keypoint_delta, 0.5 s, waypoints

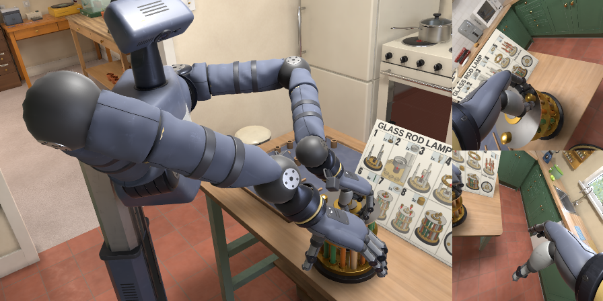R 142 552 541, 0 100 0, 100 0 -3, 96, tips 15 -12 123, 21 106 124, 4 106 125, -13 107 122, -28 104 102. L 248 691 827, 0 100 0, -100 0 -7, 11, tips 14 -33 124, 25 -60 125, 5 -59 125, -10 -43 56, -22 -42 51. Base. Camera 892, -5 49 87, 99 11 0

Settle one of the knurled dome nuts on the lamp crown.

R500500500 L500497499511500502488500496t502468485i496517493m501514492r500500500l500500500 B500500500
